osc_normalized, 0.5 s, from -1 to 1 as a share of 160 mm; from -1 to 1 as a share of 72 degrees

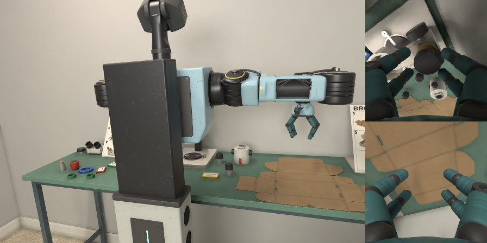R 377 -461 960, 0 0 -100, 34 94 0, 50, tips 19 -33 131, 19 33 131, -19 33 131, -19 -32 131. L 581 48 977, -1 -3 -100, 85 -52 1, 43, tips 18 29 131, 19 -30 131, -19 -28 131, -19 28 131. Base. Camera -752 -345 1262, 92 33 -20, 32 -94 -7

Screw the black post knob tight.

[0.003, 0.000, -0.001, 0.000, 0.000, 0.000, 0.11, 0.000, 0.000, 0.000, 0.000, 0.000, 0.000, 0.000, 0.000, 0.000, 0.000, 0.000, 0.000, -0.004, -0.007, 0.004, 0.028, -0.005, 0.223, 0.19, 0.000, 0.000, 0.000, 0.000, 0.006, 0.000, 0.000, 0.000, 0.000, 0.000, 0.000, 0.000, 0.000, 0.000, 0.000]
